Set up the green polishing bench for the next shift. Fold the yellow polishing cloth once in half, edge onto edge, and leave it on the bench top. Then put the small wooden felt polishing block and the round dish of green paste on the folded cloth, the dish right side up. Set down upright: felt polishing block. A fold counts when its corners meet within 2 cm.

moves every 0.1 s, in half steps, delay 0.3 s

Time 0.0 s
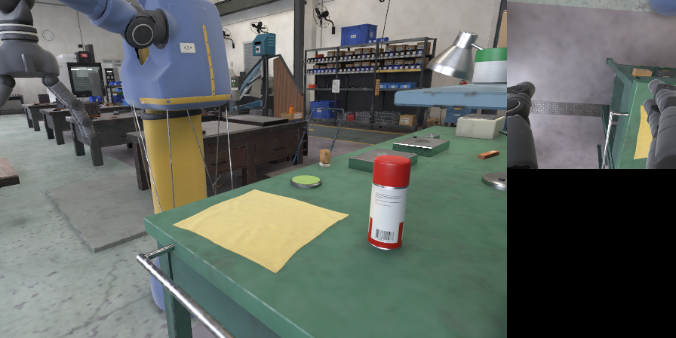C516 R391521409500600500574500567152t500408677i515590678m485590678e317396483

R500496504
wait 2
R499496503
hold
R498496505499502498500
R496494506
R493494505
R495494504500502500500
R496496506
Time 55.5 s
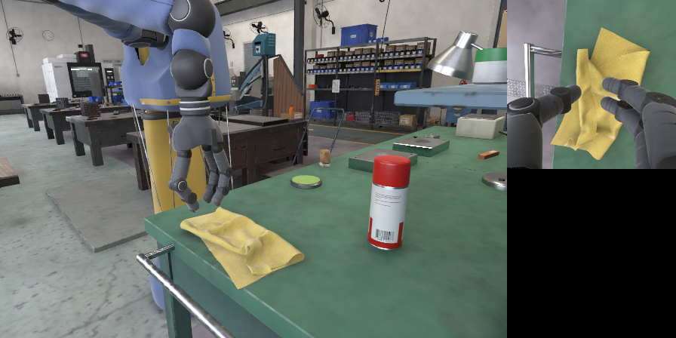C516 R476559404501600501571499571022t500477676i515521678m485522678e390437456

R537540499498514501500t500503501i500496501m500496501e562532508
R513544501t500501502i500498501m500497501
R503536501t500507498i500494498m500495498
R499526503497500499500t500501500i500499500m500499500
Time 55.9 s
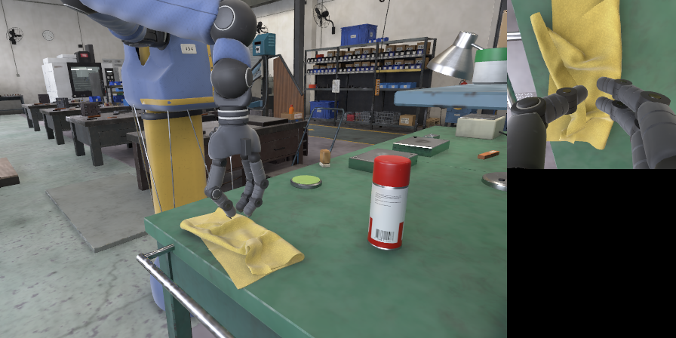C516 R492565402500600501584500554007t500485675i515514678m485515677e406443457

R500514504m500499500
R499508513i500502501
R500502524
R499500533
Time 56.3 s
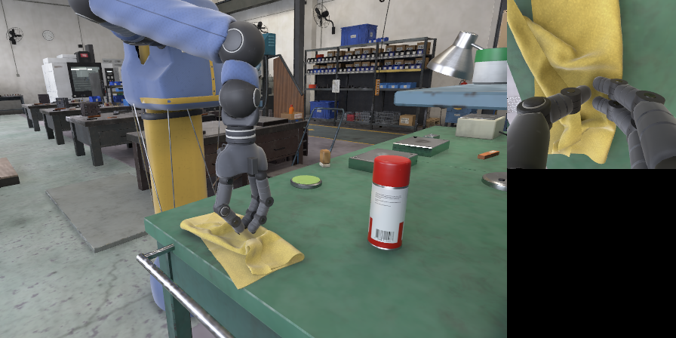C516 R493573402500600500585500553001t500488676i515511678m485513677e408446458

R500500539
R500500544i500502501
R500500546t500498501
R500500546
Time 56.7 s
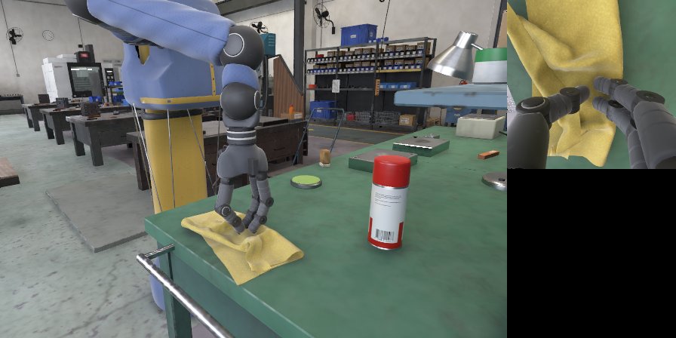C516 R493573406500600499585500553003t500487676i515511678m485512678e405446457

R498502545i500503501
R497502543
R499502542
R500502530t500498501i500503501
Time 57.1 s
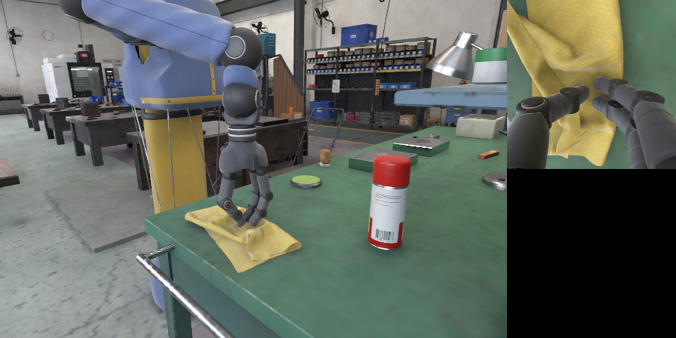C516 R494573415500600499585500553003t500486676i515512678m485512678e401446457

hold
R499502507
Ri500504501
hold
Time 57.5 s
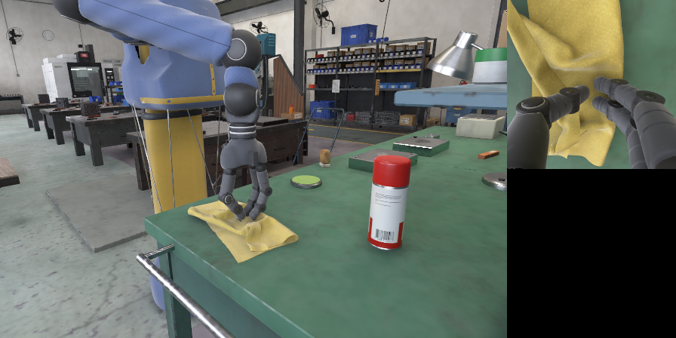C516 R494573421500600499585500553003t500486676i515512678m485512678e399446456

Rt500496501i500505501m500502500
R500488504t500486501i500514501m500511501
R499468503t500475500i500525500m500519500e502484499
R501450497i500521499m500517500e502474499
R504438489t500492499i500509499
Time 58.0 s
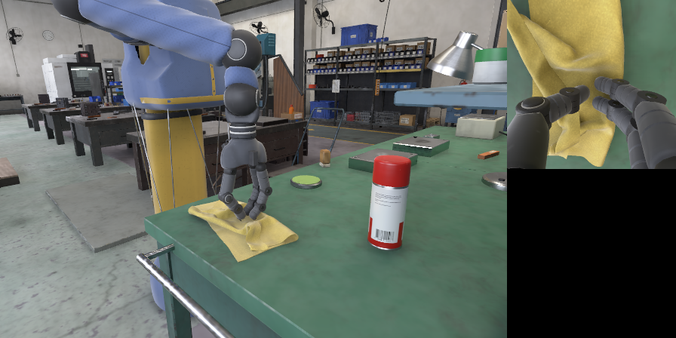C516 R494573422500600500585500553011t500483677i515517678m485515678e399446456

R511448469t500501500i500499500
R517470444500502500500
R524486426500504500500
R526492421500504500500
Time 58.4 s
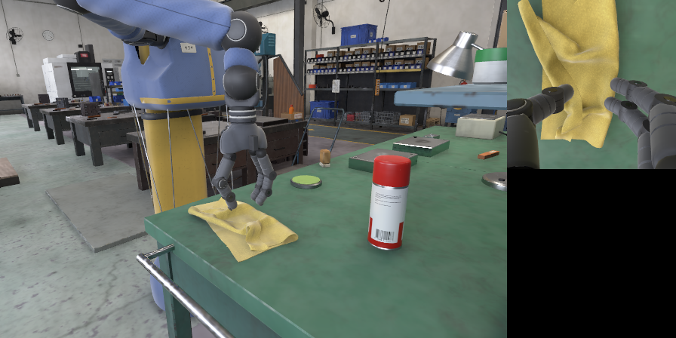C516 R494562418501600500585500553045t500465677i515534678m485531678e399440456

R526492419498504501500
R526492419498504501500e597512521
R520492432498504501500
R516492447
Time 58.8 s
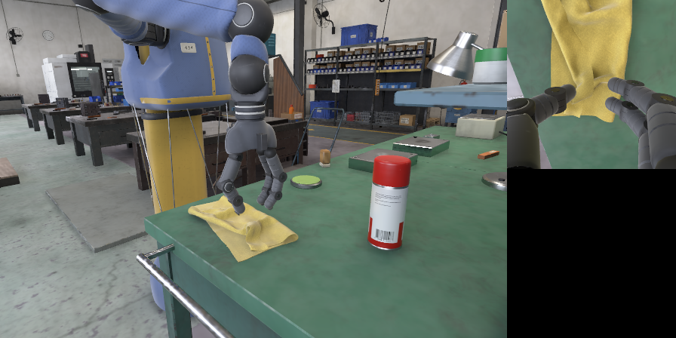C516 R500561401501600501586499550043t500467677i515532678m485532678e413441458

R508496468496502500500
hold
hold
R500496504
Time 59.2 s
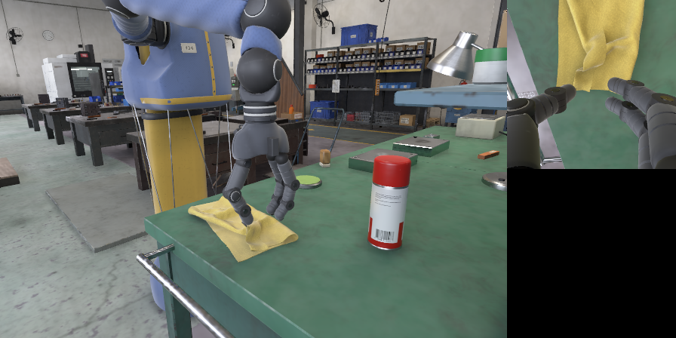C516 R503560388500600501587499549043t500467677i515532678m485532678e427443462

hold
Rt500502500i500498500m500499500
R503504507500496500500t500511500i500490500m500490500
R505514511500490500500t500512500i500488500m500488500
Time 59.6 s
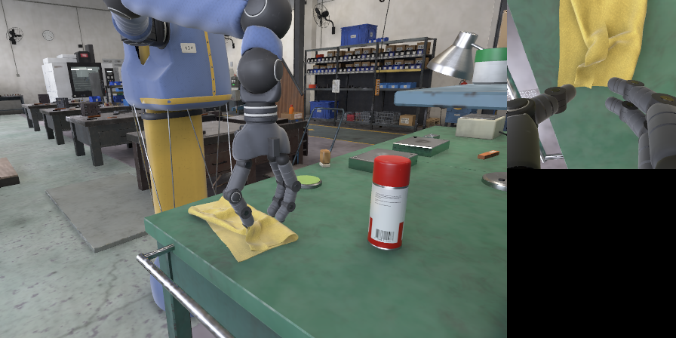C516 R503560388500600499587500549043t500467677i515532678m485532678e426443462

R508524514500486500500t500512500i500488500m500488500
R509530516500482500500t500505498i500496499m500497499
R508530514500486500500t500501500i500499500m500499500
R504528509500492500500t500506498i500496499m500496499
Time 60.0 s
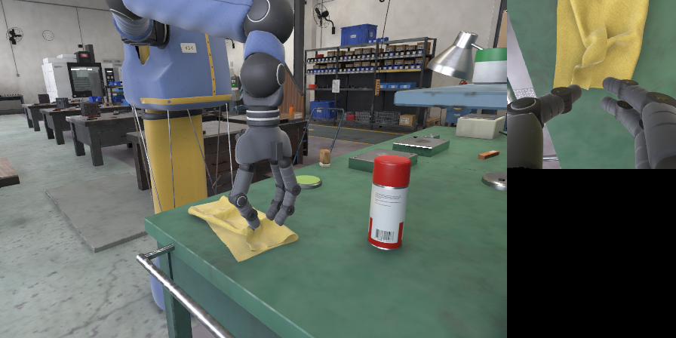C516 R504564389500600500584500554021t500478677i515521678m485521678e428445462

R503524507t500516494i500487496m500487496
R501520506t500499500i500500501m500500501
R500514504t500495502i500502501m500501501
R499510503t500492504i500505502
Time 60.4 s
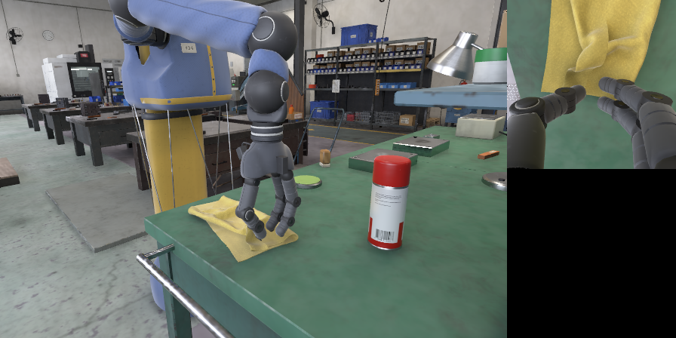C516 R506571391500600500580500560007t500486674i515516677m485516677e430449463

R500506504m500501501
hold
Rt500498501
hold
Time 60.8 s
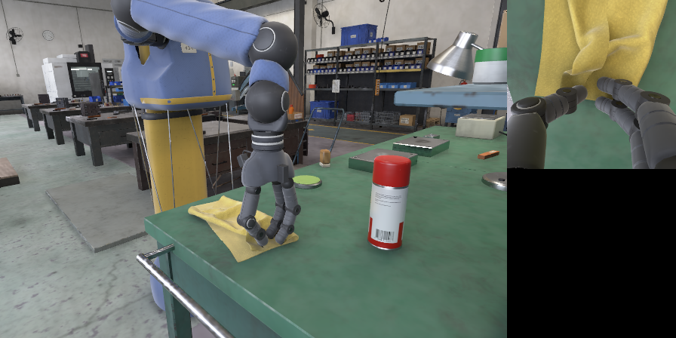C516 R506573390500600500580500560011t500483676i515517678m485517678e431450463

Rt500496501i500502500m500503500
Rt500486501i500510500m500513500
R497502503498498501500t500475501i500518501m500524500
R495502502t500472500i500516500m500525499
R492502501499500503500t500476500i500512500m500521499
R491502500t500485499i500509500m500514499
